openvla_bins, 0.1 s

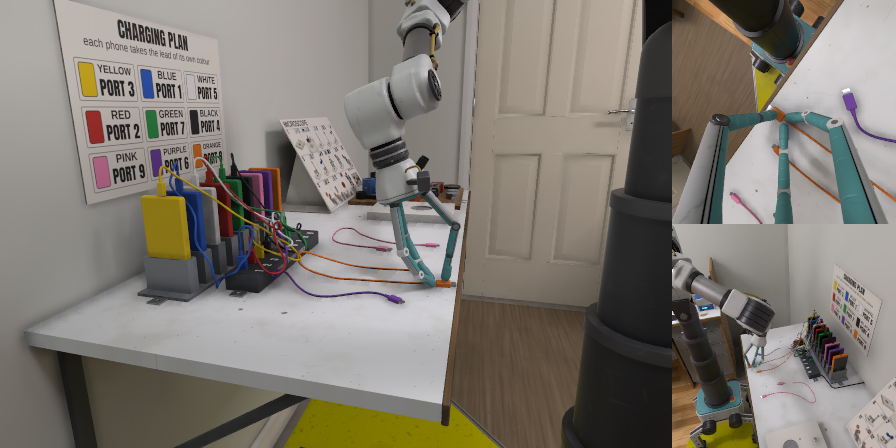R 162 89 731, 36 92 17, -91 31 27, 12, tips 0 -18 199, 7 4 200, -10 6 199. Base. Camera 286, -2 -97 -25

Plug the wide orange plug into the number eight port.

128 128 128 128 128 128 20 128 128 128 128 128 128 128 128 128 128 128 128
